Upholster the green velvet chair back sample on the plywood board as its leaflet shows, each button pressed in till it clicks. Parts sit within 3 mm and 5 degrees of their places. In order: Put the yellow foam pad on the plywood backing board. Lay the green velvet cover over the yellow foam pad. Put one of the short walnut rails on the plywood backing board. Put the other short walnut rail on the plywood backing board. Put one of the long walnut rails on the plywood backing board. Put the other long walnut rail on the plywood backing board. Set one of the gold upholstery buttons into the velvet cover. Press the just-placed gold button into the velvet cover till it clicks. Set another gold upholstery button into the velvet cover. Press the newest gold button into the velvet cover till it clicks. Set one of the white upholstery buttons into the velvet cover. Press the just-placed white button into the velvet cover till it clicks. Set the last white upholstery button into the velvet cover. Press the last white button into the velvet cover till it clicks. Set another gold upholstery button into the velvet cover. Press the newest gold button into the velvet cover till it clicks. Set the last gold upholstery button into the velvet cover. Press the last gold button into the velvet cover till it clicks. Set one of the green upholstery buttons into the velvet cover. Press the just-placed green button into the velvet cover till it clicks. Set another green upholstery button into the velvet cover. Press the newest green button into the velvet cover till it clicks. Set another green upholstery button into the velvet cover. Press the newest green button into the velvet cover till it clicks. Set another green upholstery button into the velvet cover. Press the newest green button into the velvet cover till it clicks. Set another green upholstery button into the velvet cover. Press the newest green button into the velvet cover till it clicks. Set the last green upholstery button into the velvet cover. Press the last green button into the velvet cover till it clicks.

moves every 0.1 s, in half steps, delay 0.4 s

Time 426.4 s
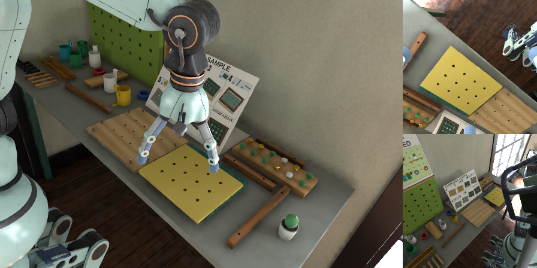C536 R501599369500600500416500554142t500418647i571541647m429541647e421525399

hold
B497499500
B488496500
B475491500
B463487500
B454484500
B448482500
B442480500
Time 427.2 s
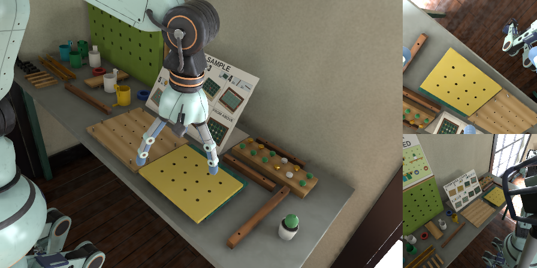C536 R500599365500600500416500554142t500418647i571541647m429541647e419525394

B441480500
B441480500
B445481500
B451483500
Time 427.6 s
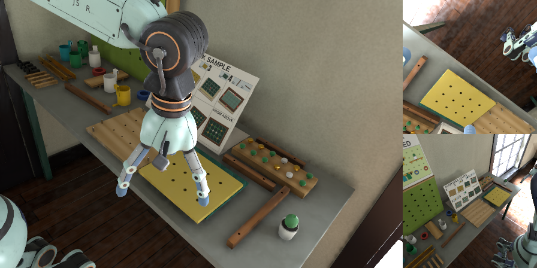C536 R495599341500600500416500554142t500418647i571541647m429541647e414525371

B458485500
B469489500
B481493500
B493498500
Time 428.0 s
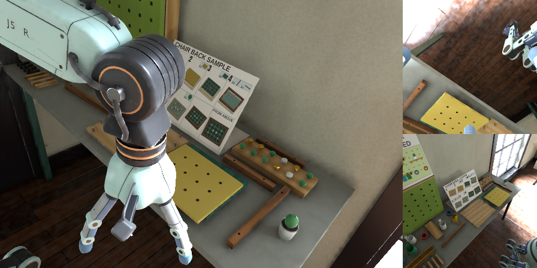C536 R488599316500600500416500554142t500418647i571541647m429541647e408525346

hold
hold
hold
hold
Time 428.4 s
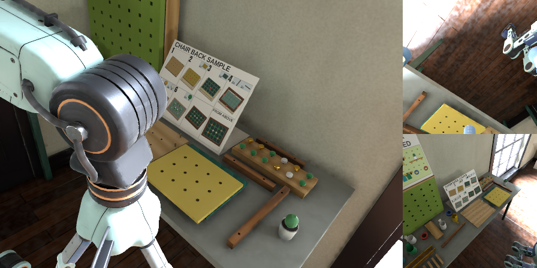C536 R486599306500600500416500554142t500418647i571541647m429541647e405525336

hold
hold
R508514494496508496500t500505500i495497500m505497500
R518530488490518492500t500512500i490494500m510494500
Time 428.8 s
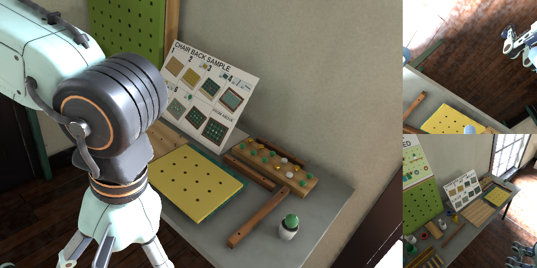C536 R486599307500600500416500554142t500418647i571541647m429541647e405525336

R522538482488524490500i490494500m510494500
R526540478486528488500t500510499i491495499m509495499
R524542480486528486500t500506500i491495500m509495500
R524542482488528484500t500505500i490495500m510495500
R524542482488528482500t500505500i490494500m510494500
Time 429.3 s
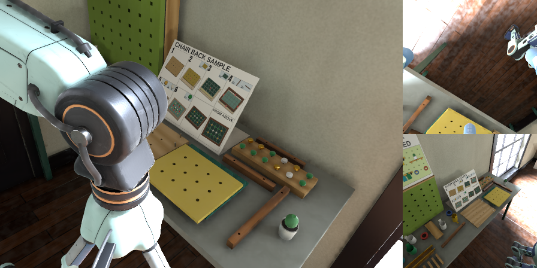C536 R489604305504600495421506561131t500426647i564537647m436537647e406526336

R526542482488526480500t500507500i490494500m510494500
R528540486490526478500t500508500i490494500m510494500
R530538491494526476500t500508500i490494500m510494500
R530538495496524476500t500508500i490494500m510494500
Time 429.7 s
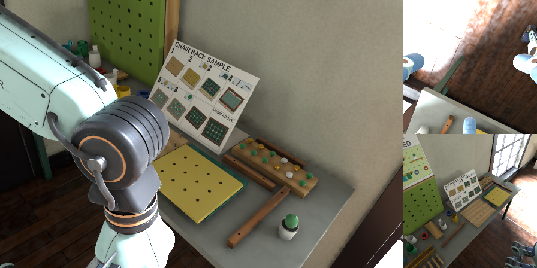C536 R494612300511598486435518574111t500434647i554531647m446531647e408526337

R528540494496522474500t500508500i490494500m510494500
R526538500498520474500t500509500i489494500m511494500
R526538508500520472500t500510500i489494500m511494500
R526536516504520472500t500512500i495497500m505497500
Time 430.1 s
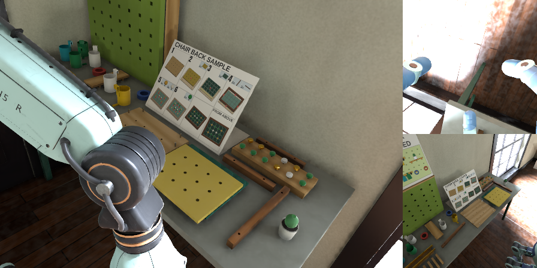C536 R501622297524594475458533585085t500444647i541524647m459524647e411528337

R524532522510516472500t500512500i495497500m505497500
R522532526512514472500t500512500
R520532528514514472500t500503499i493496498m507496498
R517532536518512472500t500513496i482490492m518490492
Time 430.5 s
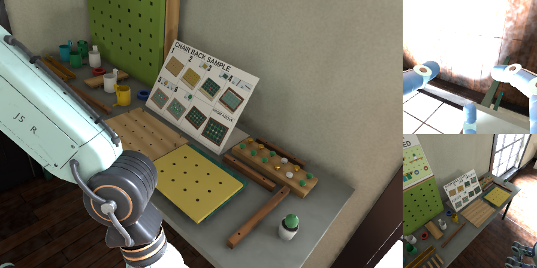C536 R508630297537588470479539590059t500455647i529517647m471517647e414530338

R515530538518510474500t500504499i496498499m504498499
R509526536518508478500t500511497i491495496m509495496
R503520536518506482500t500497502i510506504m490506504
R499518538520504486500t500497502i509505503m491505503
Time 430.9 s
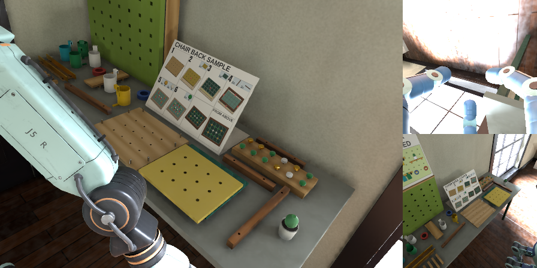C536 R513637304552581474497532595043t500466646i524514646m476514646e416531340

R499520546524502486500
R499524552528502484500
R497524556532504485500
R493522556532504487500
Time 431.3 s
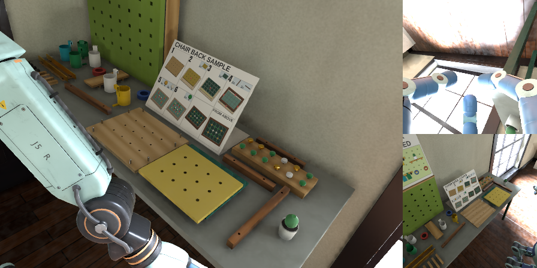C536 R515642312563576481507518598031t500473645i519511644m481511644e418532341

R489518556532502489500
R487518556534500491500
R485516556534500493500
R481514556534500495500
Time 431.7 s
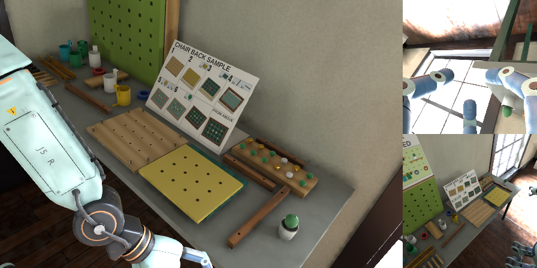C536 R515646323570571495511496599043t500470647i526515646m474515646e420534342

R479510556534500497500
R477510552534498501500
R475508550534498501500
R473508552536498501500
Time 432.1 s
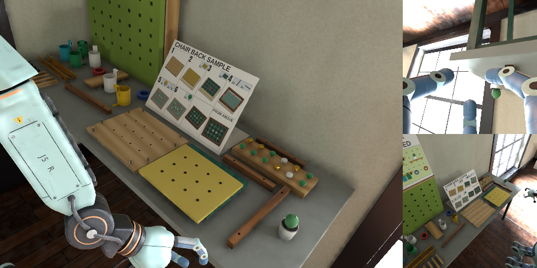C536 R512650336575565511511471595044t500470647i526515646m474515646e421535343

R471506552536498503500
R469504549534498505500
R463500547534498507500
R461498547534498509500
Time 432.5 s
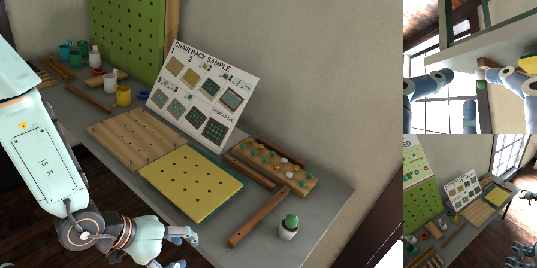C536 R507651348575559528511447584044t500470647i526515646m474515646e423537344

R463498547534498509500
R463500547534496509500
R463496541532496511500
R459494537532496513500
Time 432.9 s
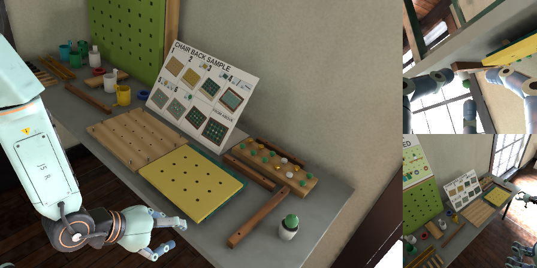C536 R499652360573553543513428568044t500470647i526515646m474515646e424538346

R461492539534496513500
R467498543532496513500
R487516550526496510500
R509534556518498506500
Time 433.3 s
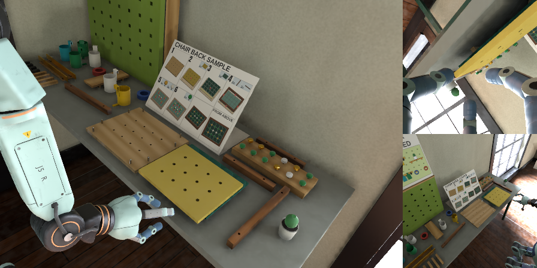C536 R491651370568546556518415549044t500470647i526515646m474515646e425539347

R527538554510498504500
R537532549
R535520539
R531508533
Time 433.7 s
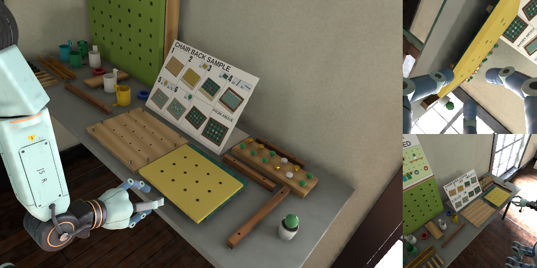C536 R486652380563539567525408530044t500470647i526515646m474515646e431545351

R528502528
R524500526
R514500516
hold
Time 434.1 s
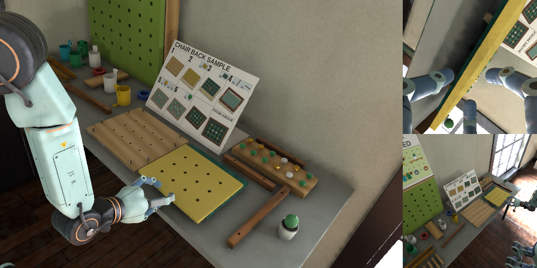C536 R493658390563538568526407528044t500470647i526515646m474515646e435550356

hold
hold
Rt500505500i496498500m504498500
hold
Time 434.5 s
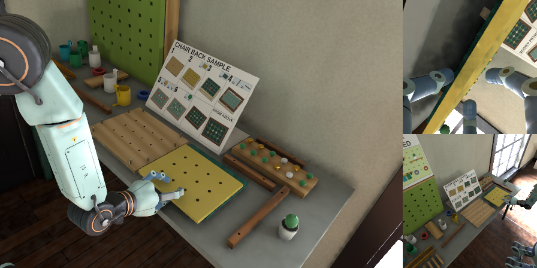C536 R497658395563538568526407528044t500470647i526515646m474515646e435551358

Rt500505500i496498500m504498500
Rt500505500i496497500m504498500
Rt500505500i496497500m504498500
Rt500505500i496497500m504497500
Rt500505500i496498500m504497500
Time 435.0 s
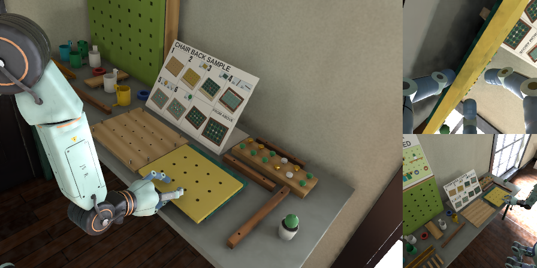C536 R497658395563538568526407528037t500474647i523513647m477513647e434551358

Rt500505500i496498500m504497500
Rt500506500i496498500m504498500
Rt500501500i496498500m505498500
R500498500502500498500i495497500m505497500
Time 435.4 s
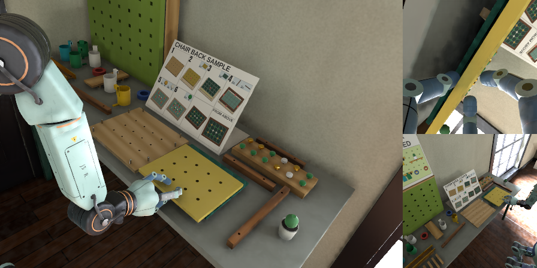C536 R497658395563538568526407528027t500479647i519510647m481511647e434551358

R502484502504500496500i495496499m505496499
R504470502508500492500i495496499m505496499
R502462502512500488500i495496499m505496499
R502458502514500486500i495497500m505497500
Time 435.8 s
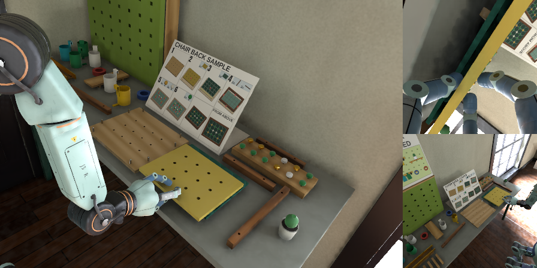C536 R497658395563538568525407528020t500482648i515510647m485509647e435551358

R502452504512500490500i495497500m505497500
R498446504508500494500i495497500m500499500
R494446508t500503499i496497499m502498499
R488454514t500509496i491494494m509494494
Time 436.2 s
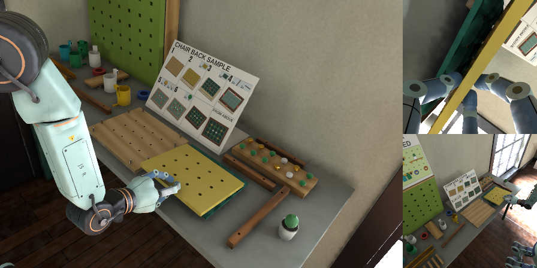C536 R498652395565530570520405522014t500481648i511507647m489507647e434550357

R480472526t500515493i485490488m517490489
R471488536t500519491i480487484m521487485
R463498543i482487486m519488486
R457498551t500518491m518488487
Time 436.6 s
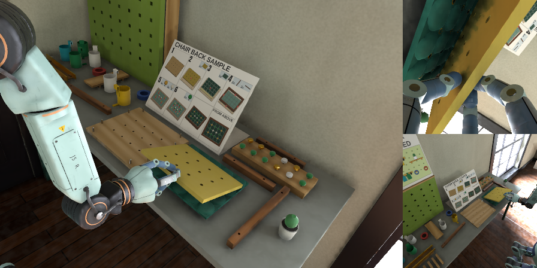C536 R497640397566523572515403517010t500480648i508506648m491506648e427543357

R447498559
R441498567
R433498575
R431500577
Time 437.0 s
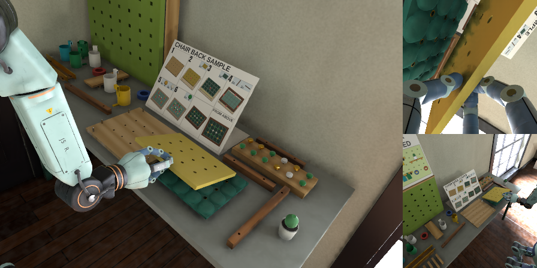C536 R490637405566523572516403517006t500482647i506505646m494505646e421540362

R431500579
R431500579
R431500577
R437500571
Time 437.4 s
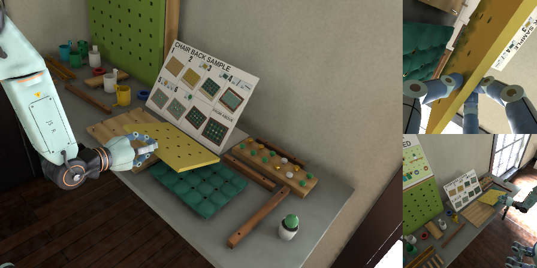C536 R477637420566523572516403517006t500482647i506505646m494505646e413539371

R443502563
R449504557i484487487m517487487
R457508547
R465514539
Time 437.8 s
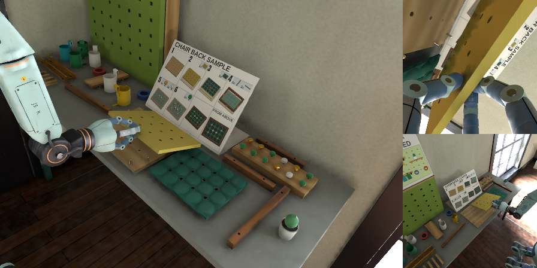C536 R462637437566523572515403517006t500482647i506505646m494505646e404538379

R475518530
R484520520
R492516510
R496514504
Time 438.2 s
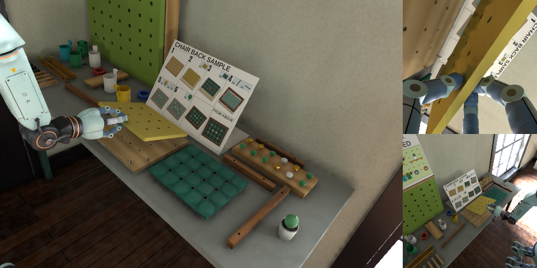C536 R452638449566523572515403517006t500482647i506505646m494505646e399540385

R498508500
R500504500
hold
hold
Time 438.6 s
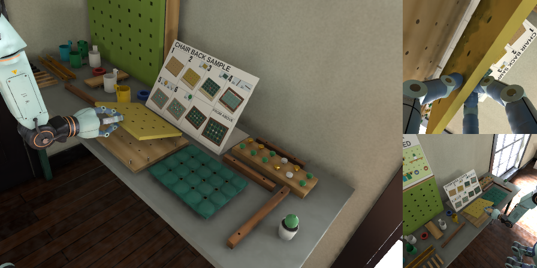C536 R449642453566523572515403517006t500482647i506505646m494505646e399544389

hold
R500510498500500498500t500518491i485486488m516487488
R500518498
R500516500
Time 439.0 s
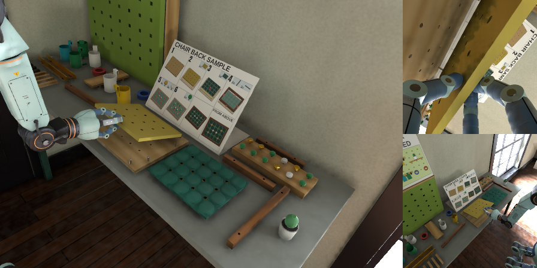C536 R448643453566523572515403517006t500482647i506505646m494505646e399544390

R500510500i482488486m518488486
R500510500
R500510500
R500508500
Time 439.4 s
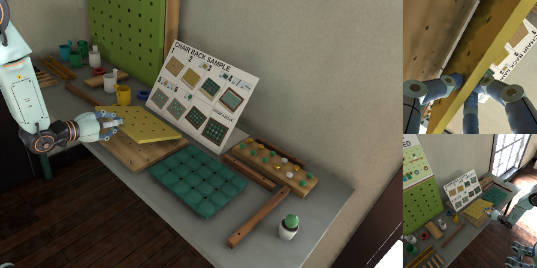C536 R449646452566522572515402517006t500482647i506504646m494505646e400546391

R500508500
hold
hold
hold
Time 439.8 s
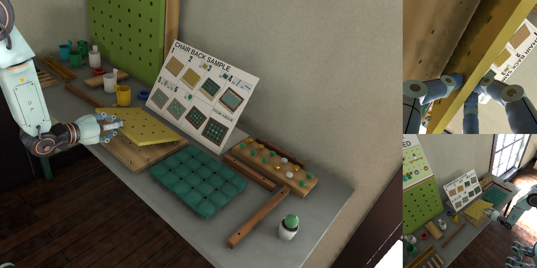C536 R449648452566522572515402517006t500482647i506505646m495505646e401548393

R500486498
R500472498
R500472498
R500482500
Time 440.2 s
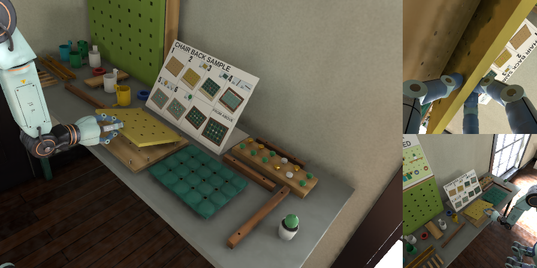C536 R449649452566522572515402517006t500482647i506505646m495505646e401549394

R500498500
R500510500
R500510502
R500504502
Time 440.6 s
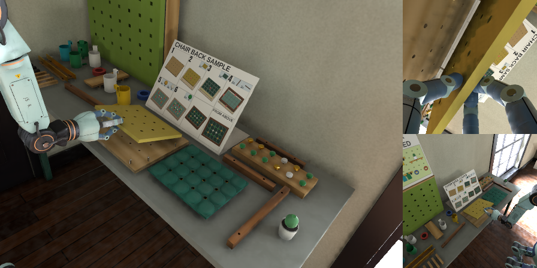C536 R448644452566522572515403517006t500482647i506505646m495505646e399545390

hold
hold
R498508500
R496514500500498500500
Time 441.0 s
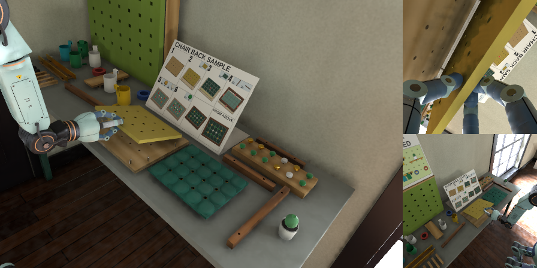C536 R449645452566522572515402517006t500482647i506505646m495505646e400546391

R498514500
R500510498
R500510500
R500510500
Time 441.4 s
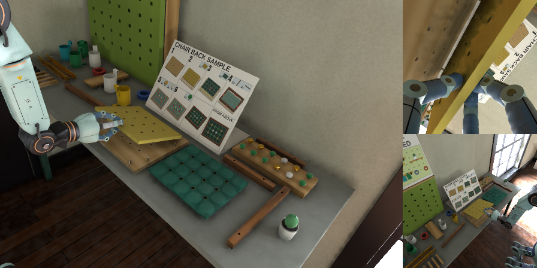C536 R448647452566522572515403517006t500482647i506505646m495505646e400547392

hold
hold
R500500500
hold
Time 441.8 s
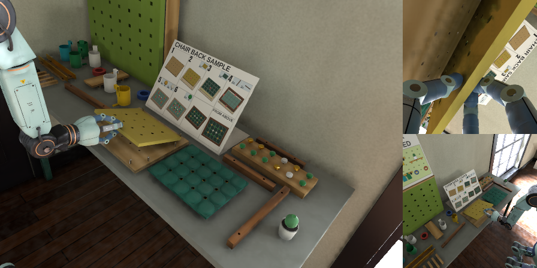C536 R448649452565522572515403517006t500482647i506505646m495505646e401549394

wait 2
R500486500
R498472500
R498472498
R500482500
R502500500
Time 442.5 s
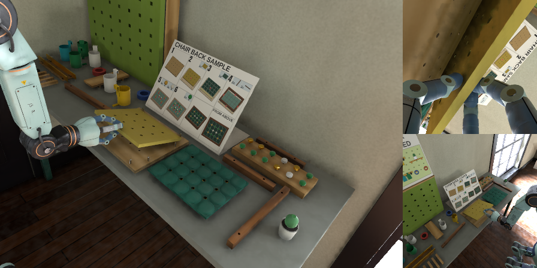C536 R448649452565522572515403517005t500482647i506505646m495505646e401549393

R502510500
R500510500
hold
hold
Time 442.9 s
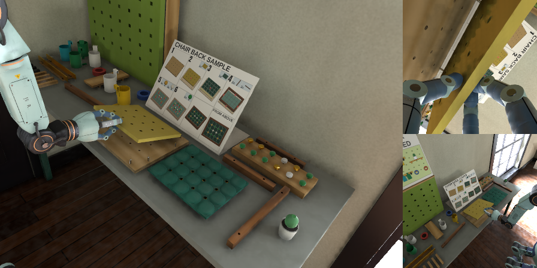C536 R448644452565522572515403517005t500482647i506505646m495505646e400545391

hold
R502504500
R502510500
R502512500
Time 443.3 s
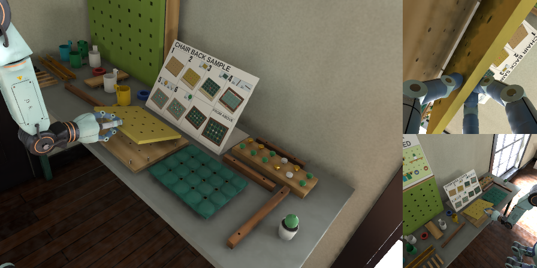C536 R448646452565522572515403517005t500482647i506505646m495505646e400547392

R502510500
R500508500
R500508500
R500506500
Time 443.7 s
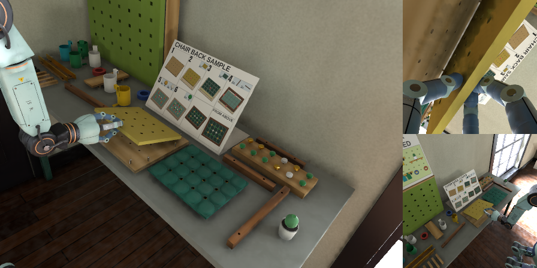C536 R448648452565522572515403517005t500482647i506505646m495505646e401548393

hold
hold
hold
R500498500492502508500t500509496i491493494m509493494
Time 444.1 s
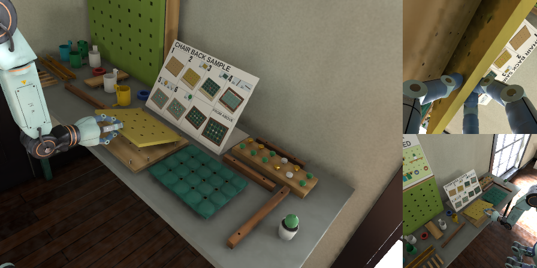C536 R448649452565522572515403517005t500482647i506505646m495505646e402549394

R500498500484502516500t500499500i499500500m501500500
R498500500480502520500t500498500i502501500m498501500
R498506500478502520500t500497500i504502500m496502500
R498514500478500522500t500491499i513507500m487507500
R500520500478500522500t500486499i516509500m484509500
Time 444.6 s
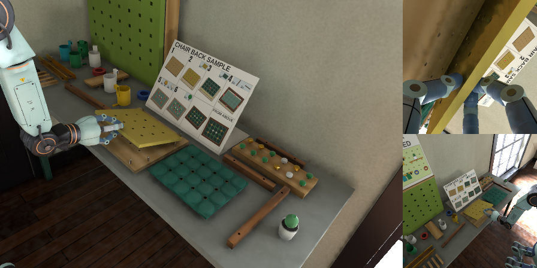C536 R448649452565530570520405522007t500481647i506505646m494505646e400546391

R502522500478500522500
R504522502478500522500i508504500
R502520502480500518500t500499500m496501501
R500516504484500516500t500502500i502500500
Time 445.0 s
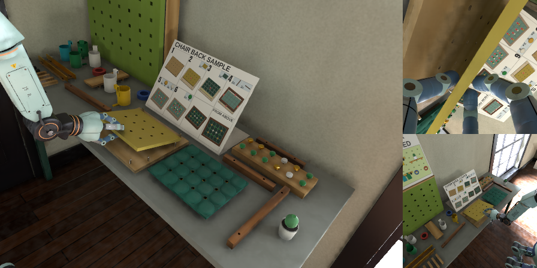C536 R448653452559550563534414537027t500471647i516510646m485510646e397540385

R500510504490500510500
hold
hold
Rt500501500
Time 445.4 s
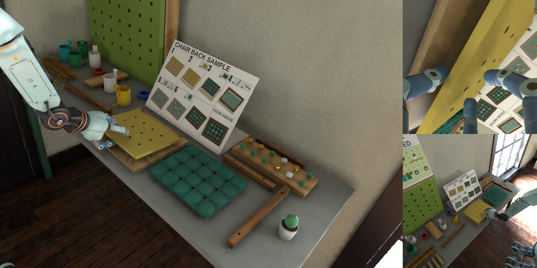C536 R448658452551566555545425548044t500465647i523514646m476514647e397538383

hold
R504500500
R506500500
hold
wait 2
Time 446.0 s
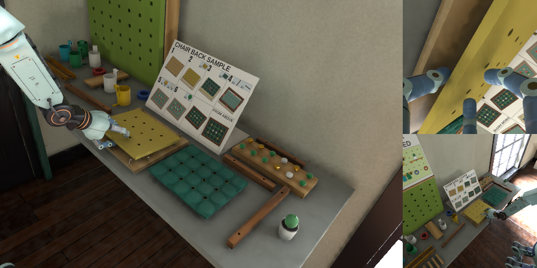C536 R448658452550568554546427550043t500467647i524514646m476514647e397539383

R494502494
R488502488
R486500484
R486498482
R487500468504500496500
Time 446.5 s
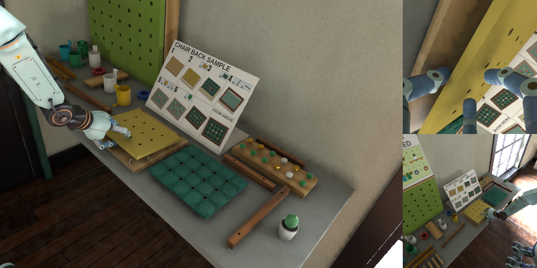C536 R449658452550568554546427550043t500467647i524514646m476514647e398538383

R493500454508500492500t500503500
R509500442510500490500t500505500
R529500434508500492500
R549502433506500494500
